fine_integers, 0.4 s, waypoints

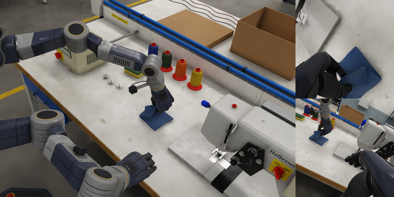R 589 -162 1041, -4 32 -95, 69 69 21, 96, tips 15 -12 123, 21 106 124, 4 106 125, -13 107 122, -28 104 102. L 684 252 907, -11 51 -86, -61 64 46, 2, tips 13 -32 125, 16 -53 125, 6 -45 63, -10 -43 56, -22 -42 51. Camera 607 -636 1745, 3 75 -66, 100 1 6
58931,-16176,104093,-10925,-27409,-4325,9600,1494,-1203,12307,2110,10564,12424,396,10632,12533,-1253,10668,12163,-2814,10436,10223,68432,25233,90676,-10081,27808,8158,186,1324,-3220,12486,1642,-5340,12501,648,-4471,6306,-1037,-4309,5571,-2197,-4179,5080

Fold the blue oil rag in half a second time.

58932,-16148,104088,-10919,-27405,-4328,9600,1492,-1200,12307,2113,10562,12425,393,10631,12533,-1256,10666,12164,-2816,10434,10224,68631,25241,90476,-10108,27793,7984,0,1621,-5021,11985,1876,-4011,11989,645,-4474,6300,-1057,-4341,5552,-2150,-4154,5123
